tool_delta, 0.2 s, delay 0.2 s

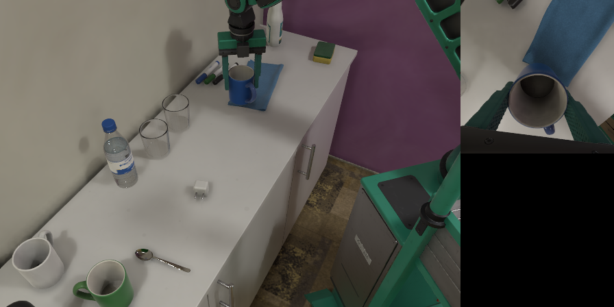R 20 740 965, 0 100 0, 100 0 9, 78. Camera 850, -1 74 68, 100 2 0

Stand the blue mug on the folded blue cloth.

R582540497500500490488
